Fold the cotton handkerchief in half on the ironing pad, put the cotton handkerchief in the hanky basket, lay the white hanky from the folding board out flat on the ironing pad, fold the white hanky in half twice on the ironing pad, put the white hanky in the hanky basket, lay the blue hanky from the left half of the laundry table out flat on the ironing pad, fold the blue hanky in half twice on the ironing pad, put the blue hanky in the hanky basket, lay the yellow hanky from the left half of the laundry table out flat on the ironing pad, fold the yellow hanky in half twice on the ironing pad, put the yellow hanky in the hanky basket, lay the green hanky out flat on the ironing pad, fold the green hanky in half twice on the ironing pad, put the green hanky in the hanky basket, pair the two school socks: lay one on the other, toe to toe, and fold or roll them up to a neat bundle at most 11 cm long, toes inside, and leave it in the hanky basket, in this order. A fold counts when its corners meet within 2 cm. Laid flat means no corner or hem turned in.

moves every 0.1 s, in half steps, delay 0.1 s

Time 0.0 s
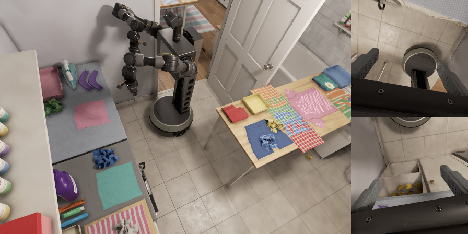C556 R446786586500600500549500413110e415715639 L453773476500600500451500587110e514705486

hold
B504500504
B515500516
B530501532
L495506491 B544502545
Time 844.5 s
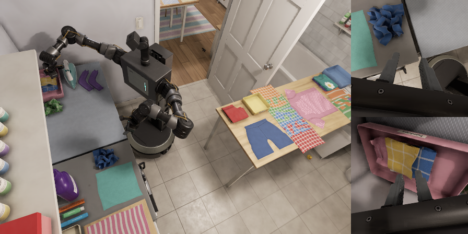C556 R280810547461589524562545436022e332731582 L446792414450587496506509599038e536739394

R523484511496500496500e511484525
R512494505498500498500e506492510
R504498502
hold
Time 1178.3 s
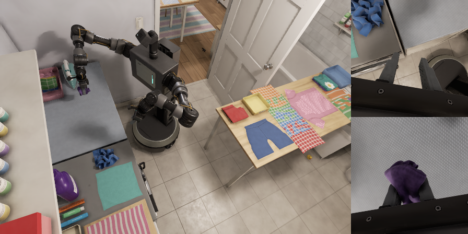C556 R350816510490598483453510587026e347731580 L455792435450587498510509599038e545738412

B509500504
B510500504
B511500505
B511500505
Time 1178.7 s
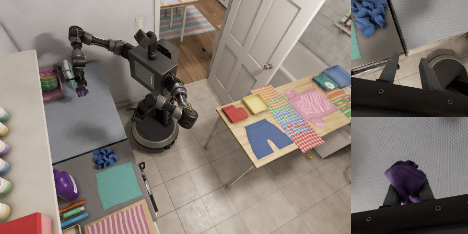C556 R348815505490598483452510587026e344731575 L453792431450587497509509599038e544738410

B510500504
B509500504
B509500504
B509500503
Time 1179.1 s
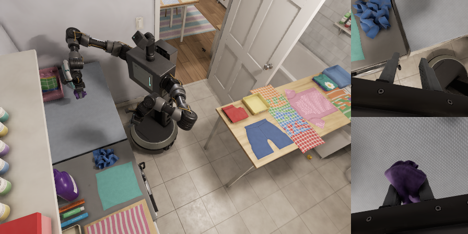C556 R345816500490598483451510586026e341731570 L452792428450587496508509599038e543738407

B508500503
B506500502
B504500502
B503500501
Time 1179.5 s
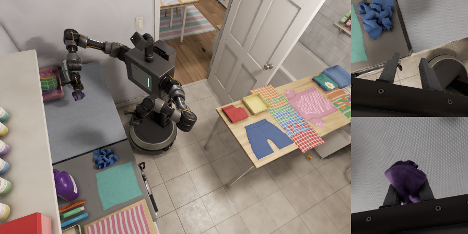C556 R344816496490598483450510586026e338731566 L451792425450587496507509599038e542738405

hold
hold
B502500500
B505500501
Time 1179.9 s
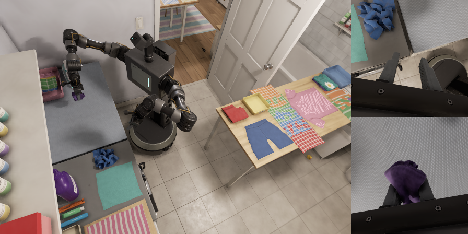C556 R344816496490598483450510586026e338731565 L451792424450587496507509599038e542738405

B506500502
B507500503
B509500504
B510500504
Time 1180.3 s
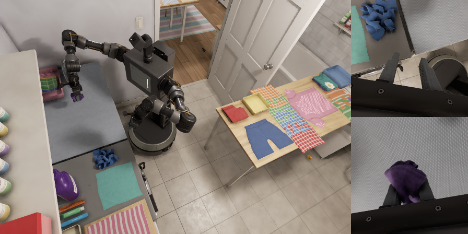C556 R342816493490598483449510586026e336731562 L450792422450587496506509599038e541738403

B510500504
B509500504
B509500504
B508500503
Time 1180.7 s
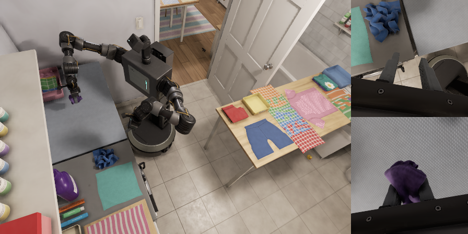C556 R340816488491598483448510585026e333731558 L449792418450587495505509600038e540738401

B506500503
B505500502
hold
hold
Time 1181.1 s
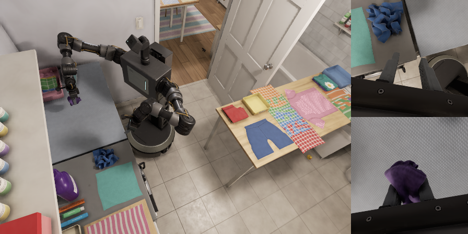C556 R339816485491598483447510585026e331731554 L448792416450587495504509600038e539738399

hold
B500500500 E498500
E483496
E456490
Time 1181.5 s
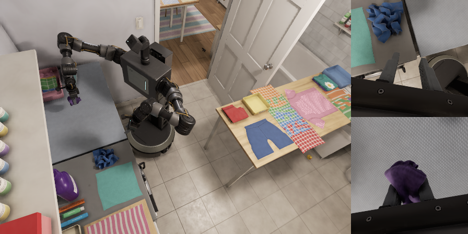C556 R339816485491598482447510584026e331731554 L448792416450587494504509600038e539738399

E426484
E407480
E409481
E433486
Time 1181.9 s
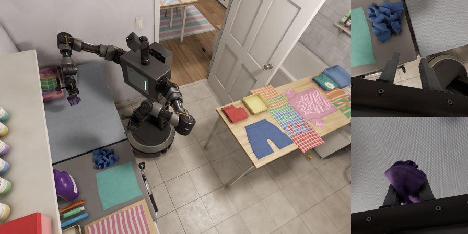C556 R339816485491598483447510584026e331731554 L448792416450587495504509600038e539738399

hold
hold
hold
hold
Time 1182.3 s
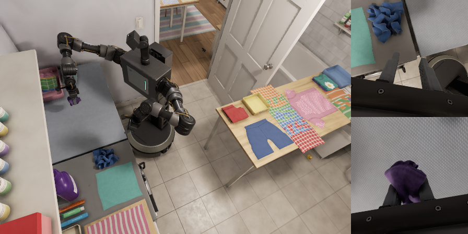C556 R339816485491598483447510584026e331731554 L448792416450587495504509600038e539738399

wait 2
R498500502
R485500509498500498500
R471500518494502498500
R454502529492502495500
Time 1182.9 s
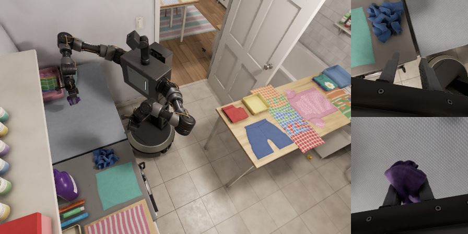C556 R336816486492598481448512585026e330732557 L448792416450587495504509600038e539738399

R443502536490502493500
R437502538490502493500
R435502540490502493500
R435500538490502493500
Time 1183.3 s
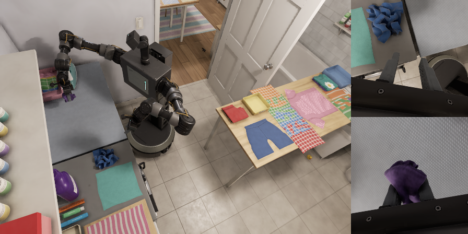C556 R324816494496597475450520584026e327738572 L448792416450587495504509600038e539738399

R435500538488504493500e498520562
R437500538488504493500
R437502538490504493500
R437502538490502493500
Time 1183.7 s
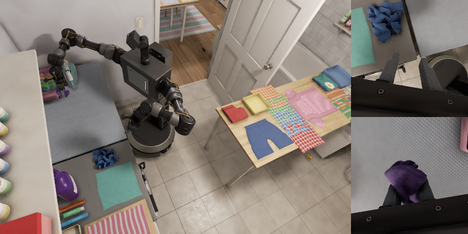C556 R312816501500595468453528583026e327741581 L448792416450587495504509600038e539738399

R437502538490502493500
R437504540488502493500
R439506540487502491500
R441508540485500491500
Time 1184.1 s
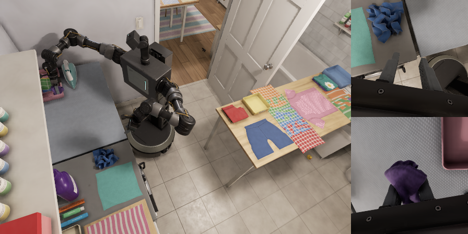C556 R299817509504592461455537582026e327746589 L448792416450587495504509600038e539738399

R441512538483498489500
R441514540481498489500
R443514538479498489500
R445518539479498487500
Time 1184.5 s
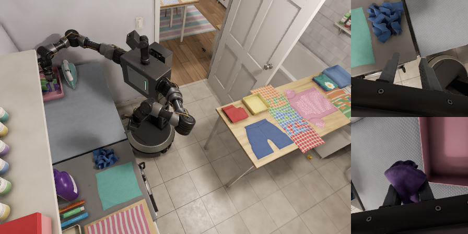C556 R287819518512585449458551575026e328751593 L448792416450587495504509600038e539738399

R450526535481498487500
R463538522485498489500
R475546508489498491500
R488542501492500493500
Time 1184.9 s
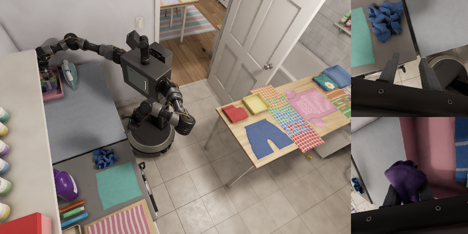C556 R278826524520577439462563567026e326756589 L448792416450587494504509600038e539738399

R494530500494500496500
R498514500
hold
R500500500
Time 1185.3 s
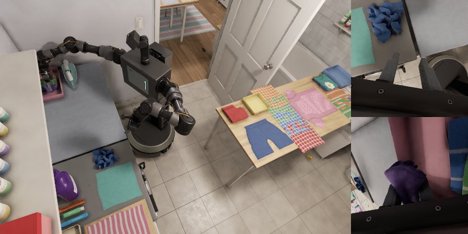C556 R277831524523574437463567565026e325761585 L448792416450587494504509600038e539738399

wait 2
R500504500
R500510498
R500516496
R502518496
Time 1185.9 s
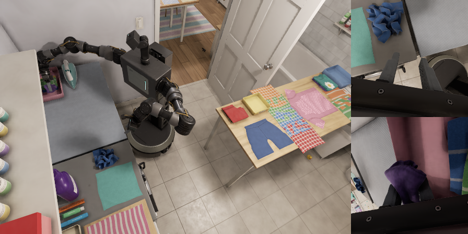C556 R277833523523574437463567565026e325762585 L448792416450587495504509600038e539738399

R502520496
R502520496
R502520496
R504520494
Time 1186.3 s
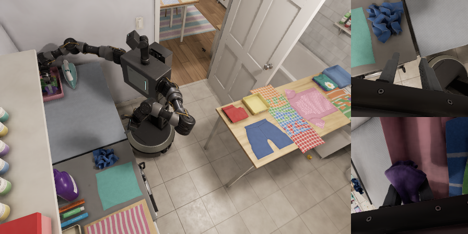C556 R277836523523574437463567565026e324764585 L448792416450587495504509600038e539738399

R505518492
R503514492
R502510494
R502508498
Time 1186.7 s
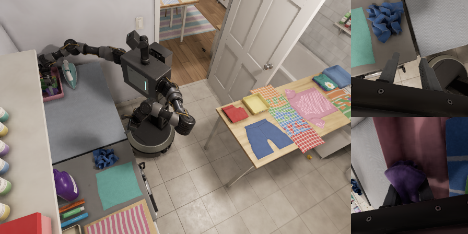C556 R278840521523574437463567565026e324766584 L448792416450587495504509600038e539738399

R502504498
hold
hold
hold
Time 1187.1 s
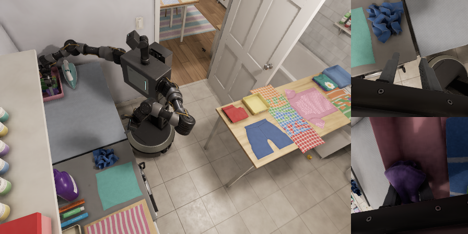C556 R278841521523574437463567565026e324766584 L448792416450587495504509600038e539738399

R500496500500500500504
R500494500500500500510
R500494500
R502494500500500500506
R500494502
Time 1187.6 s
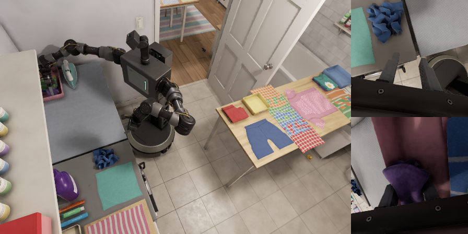C556 R278840521523574437463567565036e324766584 L448792416450587495504509600038e539738399

R500494502500500500506
R500496502
R500496502500500500506
R500496504
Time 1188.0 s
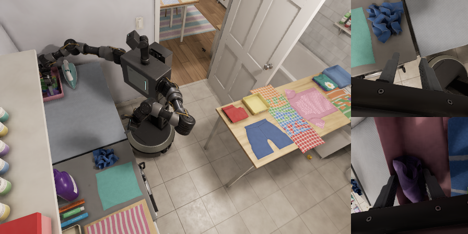C556 R278839521522574437463567565054e324765585 L448792416450587495504509600038e539738399

hold
hold
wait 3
R500494504
R497490508
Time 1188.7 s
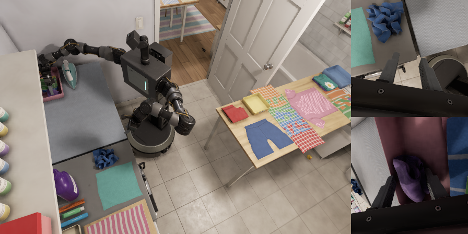C556 R278839521522574437463567565054e325765585 L448792416450587495504509600038e539738399

R495486512
R495484512
R495484514
R495484514
